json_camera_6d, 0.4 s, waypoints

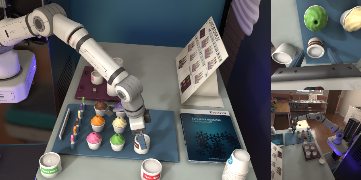R 26 172 1131, 20 79 58, -5 -58 81, 74. Camera 853, 6 -82 -57
{"arm": {"position": [0.026, 0.172, 1.131], "rotation": [-0.977, 0.198, 0.076, -0.055, -0.582, 0.811], "gripper": 0.074}}

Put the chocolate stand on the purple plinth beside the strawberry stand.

{"arm": {"position": [0.026, 0.188, 1.142], "rotation": [-0.977, 0.198, 0.077, -0.054, -0.582, 0.812], "gripper": 0.074}}
